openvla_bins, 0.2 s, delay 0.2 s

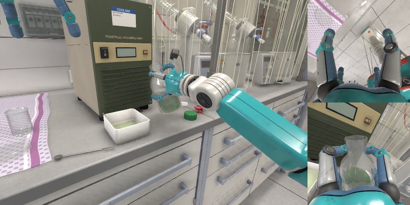R 22 -85 518, -55 -29 79, 77 20 61, 82, tips 0 -37 122, 25 0 123, 0 59 123, -67 0 120. L -176 -92 181, 0 94 33, 84 -18 51, 126, tips 0 73 123, 73 0 123, 0 -73 123, -73 0 123. Camera 247, 0 -94 -33

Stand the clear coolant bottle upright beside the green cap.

131 129 132 120 123 141 136 128 128 128 128 128 128 128 128 128 128 128 128 128 128 128 128 128 128 255 128 128 128 128 128 128 128 128 128 128 128 128
